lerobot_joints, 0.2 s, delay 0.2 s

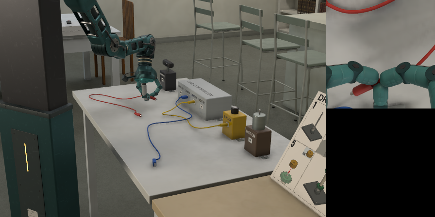R joints 4 26 63 -14 -114 -22, 503 -49 898, 21 0 -98, 93 29 20, 4, tips 0 -12 135, 7 4 134, -10 6 135. Torso joints 836. Base. Camera -1144 -1069 1538, 82 47 -34, 50 -87 0
{"j1.pos": 3.7, "j2.pos": 25.7, "j3.pos": 63.2, "j4.pos": -13.7, "j5.pos": -114.1, "j6.pos": -22.2, "grip.pos": 3, "thumb_x.pos": 0.0, "thumb_y.pos": -12.0, "thumb_z.pos": 135.4, "index_x.pos": 7.2, "index_y.pos": 4.2, "index_z.pos": 133.8, "middle_x.pos": -9.7, "middle_y.pos": 5.6, "middle_z.pos": 135.4, "t1.pos": 835.6, "forward.pos": 0.0, "left.pos": 0.0, "turn_left.pos": 0.0}

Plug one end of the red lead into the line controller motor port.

{"j1.pos": 11.1, "j2.pos": 20.2, "j3.pos": 71.6, "j4.pos": -28.9, "j5.pos": -106.6, "j6.pos": -53.3, "grip.pos": 0, "thumb_x.pos": 0.0, "thumb_y.pos": -10.2, "thumb_z.pos": 134.3, "index_x.pos": 5.7, "index_y.pos": 3.2, "index_z.pos": 133.3, "middle_x.pos": -6.1, "middle_y.pos": 3.6, "middle_z.pos": 132.9, "t1.pos": 835.6, "forward.pos": 0.0, "left.pos": 0.0, "turn_left.pos": 0.0}
